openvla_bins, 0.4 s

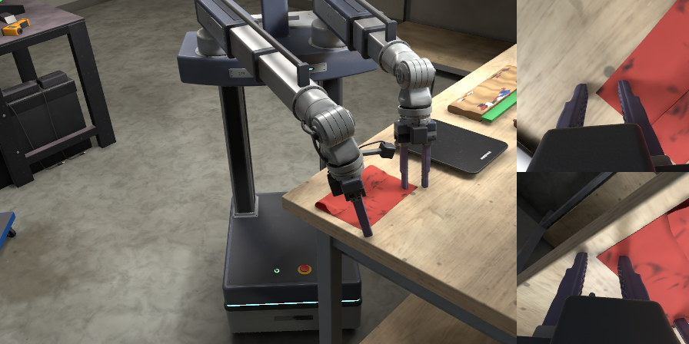R 215 105 1114, 34 78 52, -2 -55 83, 32. L 344 23 1218, 9 95 31, -100 8 3, 32. Camera 1633, -8 -83 -55

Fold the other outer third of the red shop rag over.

128 128 128 127 129 128 80 128 128 128 128 128 128 80
